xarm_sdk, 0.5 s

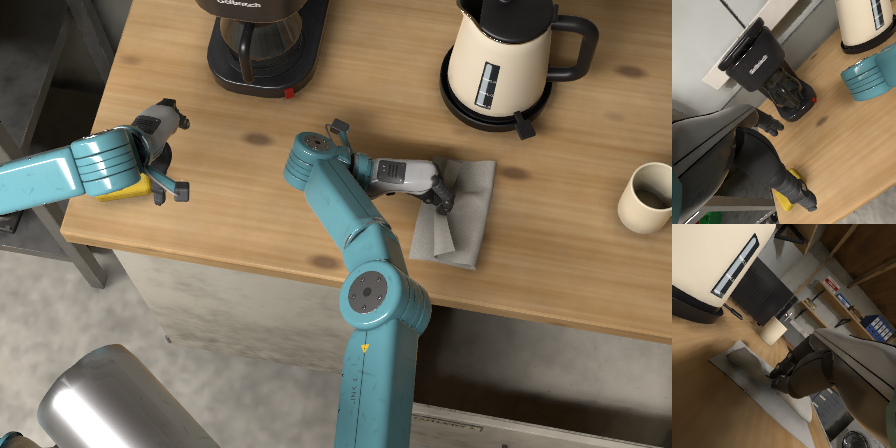R 636 -278 933, 2 -57 -82, 3 -82 57, 0, tips 14 39 124, 23 48 125, 2 47 125. L 558 103 1092, 0 0 -100, -100 0 0, 96, tips 15 12 123, 21 -106 124, 4 -106 125. Camera -5 -269 2344, 37 9 -92, 19 -98 -2
right.set_servo_cartesian([636.2, -278.3, 932.6, 144.9, 0.1, 1.7])
right.set_gripper_position(0)
right.move_thumb(13.9, 39.5, 124.3)
right.move_index(23.2, 47.9, 124.9)
right.move_middle(2.4, 46.9, 124.9)
left.set_servo_cartesian([558.0, 102.8, 1091.8, 180.0, 0.0, -90.0])
left.set_gripper_position(850)
left.move_thumb(15.2, 12.0, 123.1)
left.move_index(21.2, -105.7, 124.2)
left.move_middle(4.1, -106.2, 125.3)

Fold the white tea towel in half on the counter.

right.set_gripper_position(246)
right.move_thumb(14.7, 23.5, 123.8)
right.move_index(24.5, 68.9, 126.2)
right.move_middle(6.0, 68.3, 124.7)
left.set_servo_cartesian([558.0, 102.7, 1091.8, 180.0, 0.0, -90.0])
